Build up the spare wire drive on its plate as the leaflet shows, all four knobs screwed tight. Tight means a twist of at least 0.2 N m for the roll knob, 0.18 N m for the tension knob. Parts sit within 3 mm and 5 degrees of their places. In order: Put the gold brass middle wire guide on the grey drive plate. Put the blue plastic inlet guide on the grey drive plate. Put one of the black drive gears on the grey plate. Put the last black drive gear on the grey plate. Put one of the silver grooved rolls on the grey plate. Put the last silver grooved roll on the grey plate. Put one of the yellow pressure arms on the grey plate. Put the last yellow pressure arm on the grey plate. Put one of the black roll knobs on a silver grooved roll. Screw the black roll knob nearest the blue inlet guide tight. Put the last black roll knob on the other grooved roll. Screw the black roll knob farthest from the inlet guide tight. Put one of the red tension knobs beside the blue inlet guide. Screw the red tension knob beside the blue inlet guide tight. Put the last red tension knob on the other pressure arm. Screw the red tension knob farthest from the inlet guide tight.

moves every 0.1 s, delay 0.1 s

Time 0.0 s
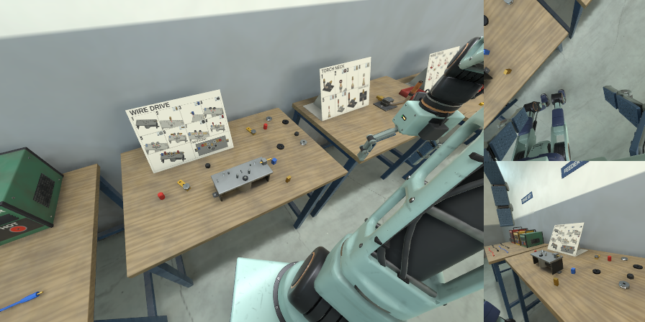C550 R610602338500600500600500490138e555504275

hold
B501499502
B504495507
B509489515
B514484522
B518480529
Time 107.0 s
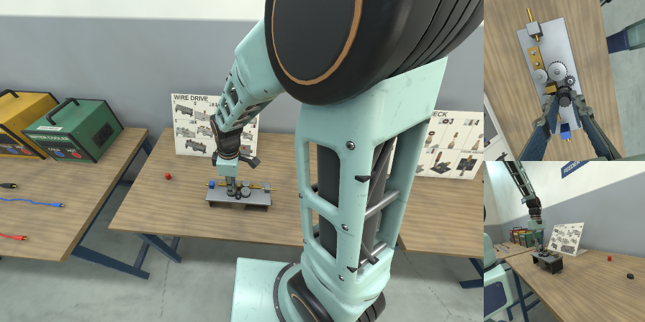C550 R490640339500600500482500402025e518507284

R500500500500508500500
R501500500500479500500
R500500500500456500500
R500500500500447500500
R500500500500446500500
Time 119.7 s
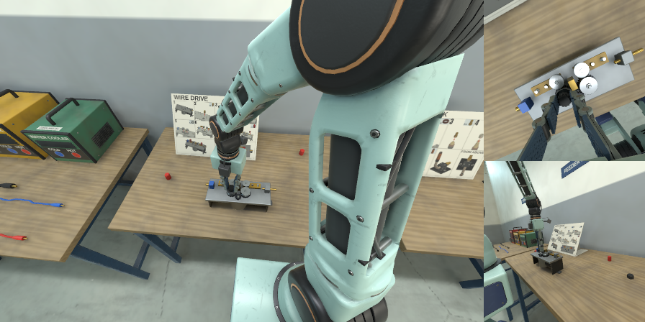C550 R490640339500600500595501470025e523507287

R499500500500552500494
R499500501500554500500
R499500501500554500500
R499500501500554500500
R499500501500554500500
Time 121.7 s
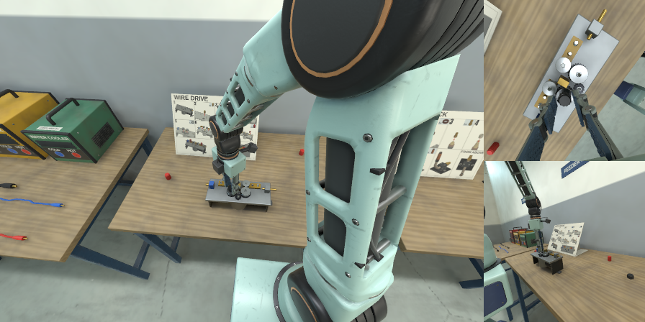C550 R490640339500600500573500431033e522507286

R500500500500470500500
R500500500500494500500
R499500500500522500500
R499500500500544500500
R499500500500553500494
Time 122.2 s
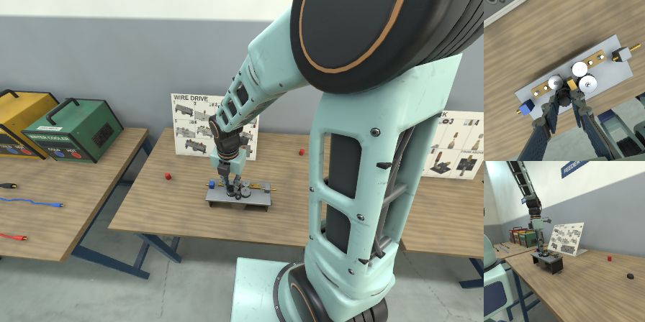C550 R490640339500600500591500459025e523507287

R499500500500555500500
R499500500500555500500
R499500500501553500500
R499500501501554500500
R499500501500550500510
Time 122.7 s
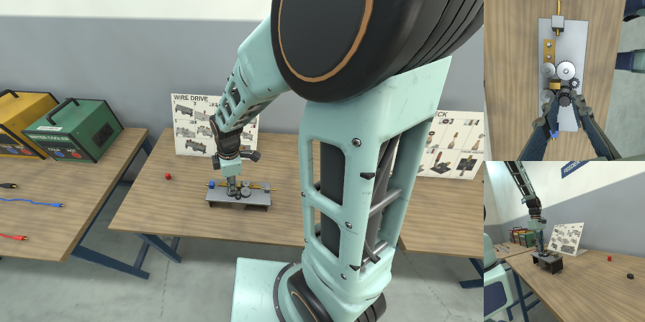C550 R490640339500600500513500401025e519507285

R499500501500532500508
R499500501501509500500
R500500500500480500500
R501500500500457500500
R501500500500446500500
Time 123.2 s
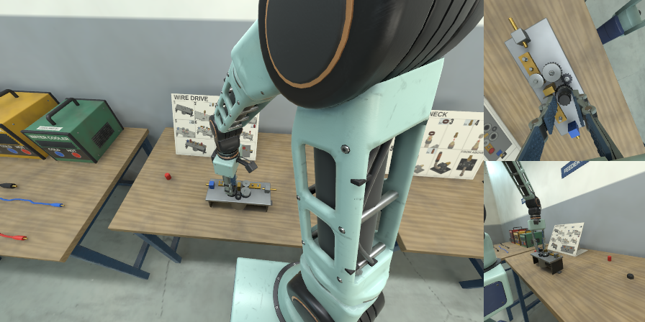C550 R489640339500600500478500402033e517507284

R500500499500444500500
R500500500500446500500
R500500500500445500500
R500500500500445500500
R500500500500449500487
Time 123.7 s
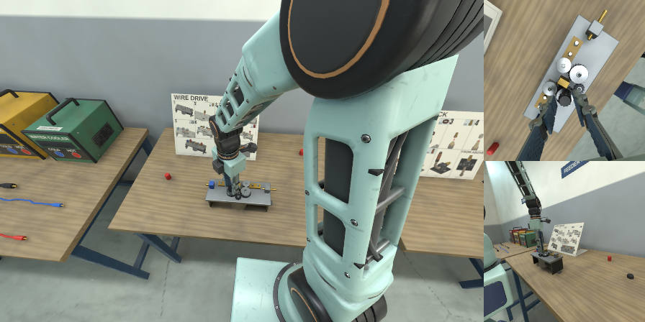C550 R490640339500600501573501431033e521507286

R500500500499470500500
R500500500499496500500
R499500500500523500500
R499500500500544500500
R499500500500552500494
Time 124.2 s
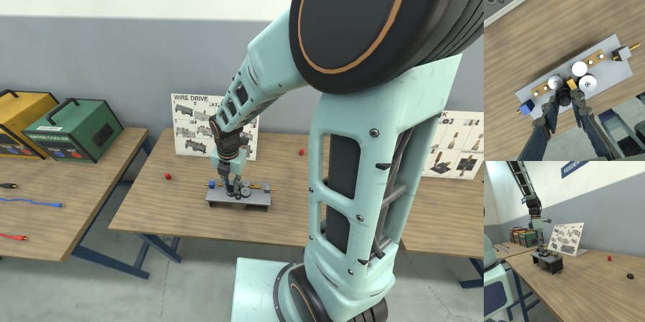C550 R490640339500600500591500458025e522507287

R499500500500553500500
R499500501500554500500
R499500501500552500500
R499500501500539500500
R499500501501525500500
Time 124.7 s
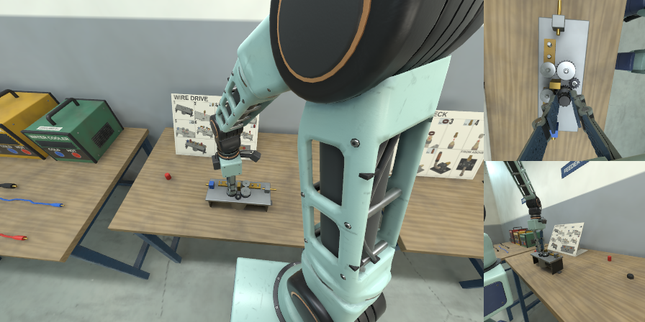C550 R490640339500600500515500401025e518507285

R499500501501519500500
R499500501500518500500
R499500501500518500500
R499500501500517500510
R499500501501511500507
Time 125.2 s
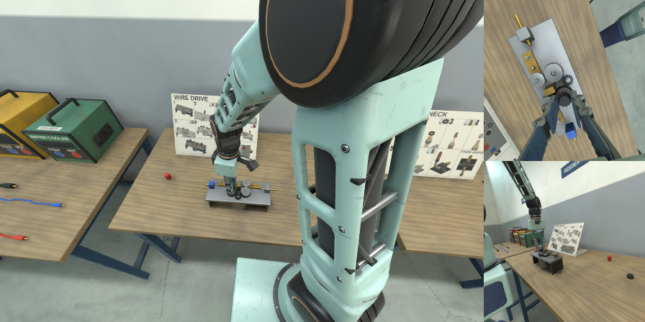C550 R490640339500600500474500403025e517507284

R500500501501501500500
R501500500500478500500
R500500500500456500500
R500500500500447500500
R500500500500446500500
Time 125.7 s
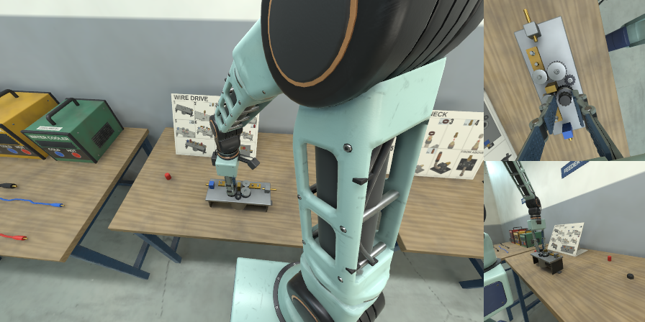C550 R490640339500600501498501400032e518507284

R500500500500445500500
R500500500499444500500
R500500500499445500500
R500500500500449500500
R500500500500468500500
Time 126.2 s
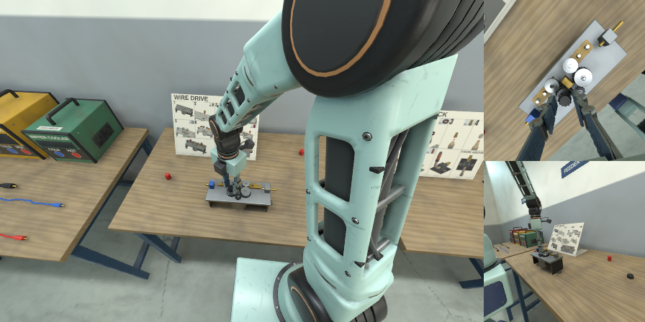C550 R490640339500600500585500448032e522507287

R500500500500489500500
hold
hold
R500500500500502500488
R500500500500506500500
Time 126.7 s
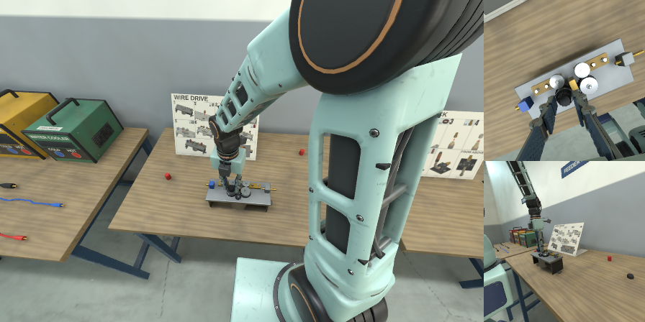C550 R490640339500600500597500474032e523507287

R500500500500524500500
R499500500500543500500
R499500500500553500500
R499500500500554500494
R499500501500554500500
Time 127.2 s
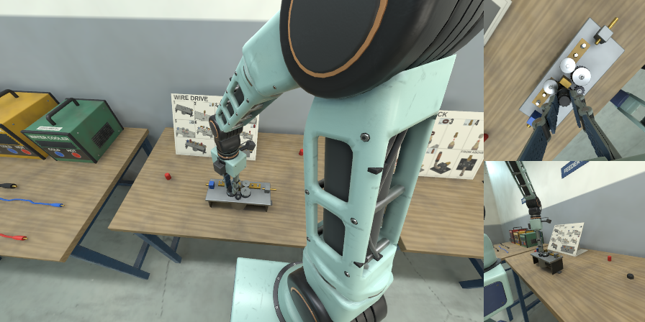C550 R490640339500600500568500427025e520507286

R499500501501553500500
R499500501501553500500
R499500501500550500510
R499500501500532500507
hold
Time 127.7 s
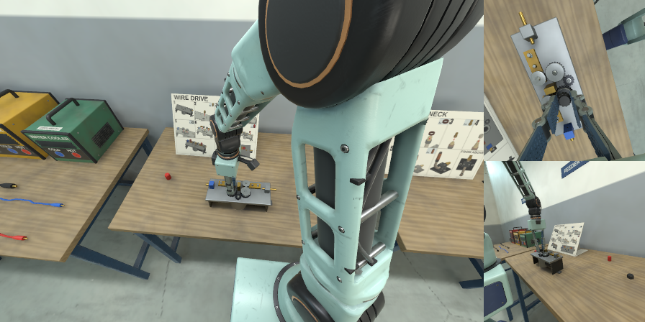C550 R490640339500600500474500403027e516507284

R501500500501495500500
R501500500501485500500
R500500500500482500500
R500500500499481500500
R500500500500481500500
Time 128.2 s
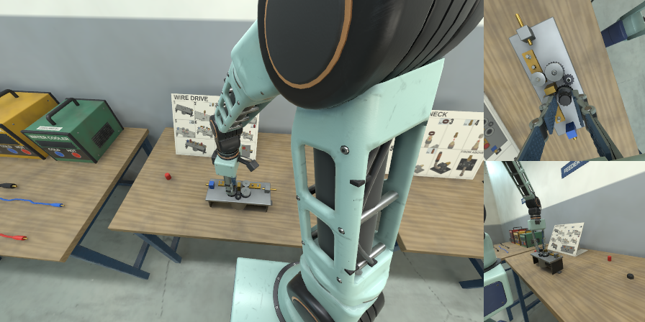C550 R490640339500600501481501402032e517507284

R500500500500479500500
R500500499500467500500
R500500500500453500500
R500500500500447500500
R500500500500445500500
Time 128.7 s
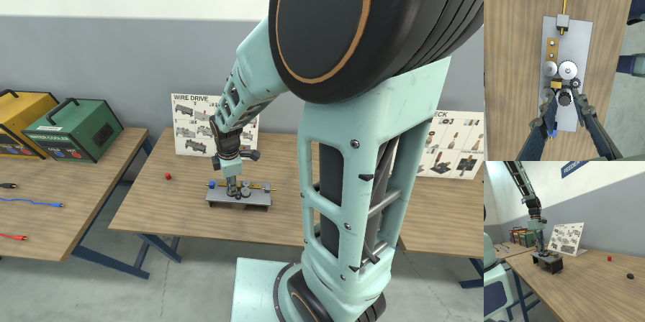C550 R490640339500600501538501408032e519507285

R500500500500445500500
R500500500500450500488
R500500500500470500500
R500500500499495500500
R500500500500523500500
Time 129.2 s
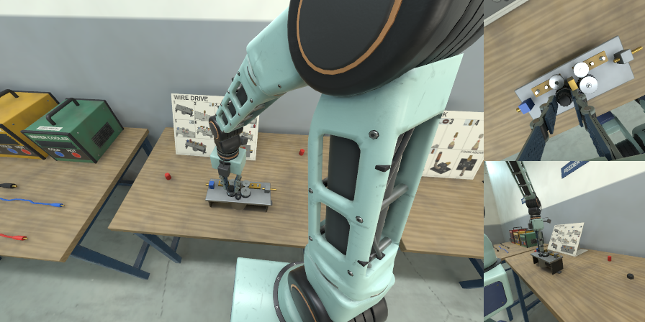C550 R490640339500600501596500472026e522507287

R499500500500544500500e497500499
R499500500500552500500
R499500500500553500494
R499500500500554500500
R499500501500554500500
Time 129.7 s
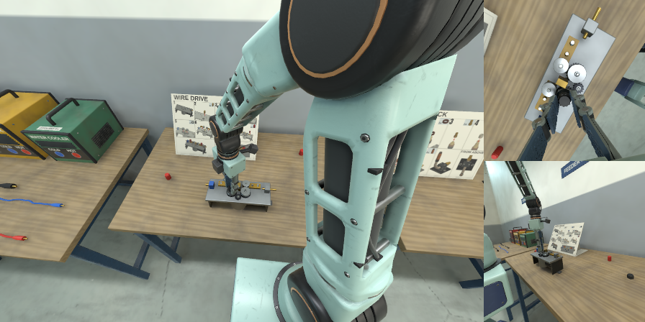C550 R490640339500600500552500414025e520507286

R499500501500553500500
R499500501500551500510
R499500501501532500507
hold
R500500500500495500500
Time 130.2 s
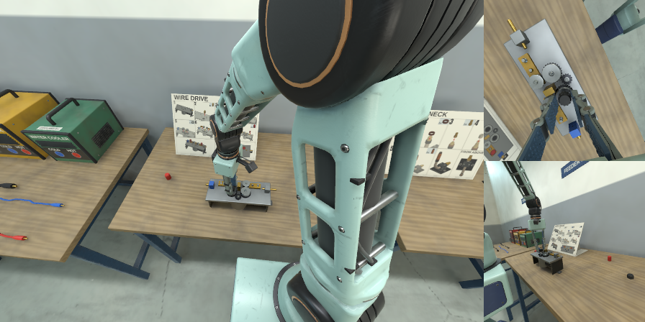C550 R490640339500600500466500406032e517507284

R501500500500486500500
R500500500500482500500
R500500499500481500500
R500500500500481500500
R500500500500479500500
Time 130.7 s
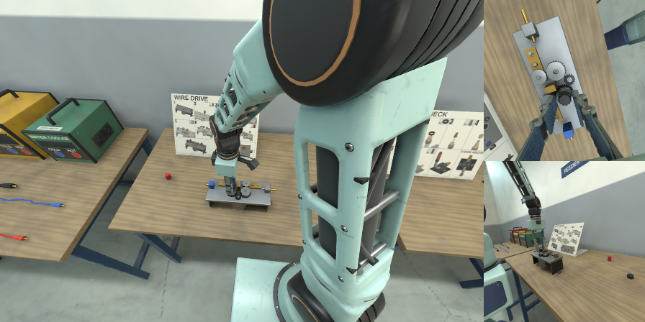C550 R490640339500600501488501401032e518507284

R500500500500467500500
R500500500499453500500
R500500500500447500500
R500500500500445500500
R500500500500444500500
